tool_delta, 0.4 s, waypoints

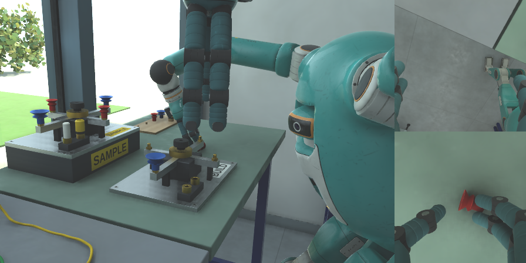R 8 301 1006, 45 89 9, -7 14 -99, 33, tips 0 -27 145, 12 26 147, -12 22 146. L 12 62 361, 0 100 0, 4 0 100, 126, tips 0 75 145, 12 -74 147, -12 -74 147. Base. Camera 1150, 1 26 96, 100 -3 0

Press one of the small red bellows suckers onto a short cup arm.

R501499497500500500513t500496500i500505500m500514501 L500500500 B500500500
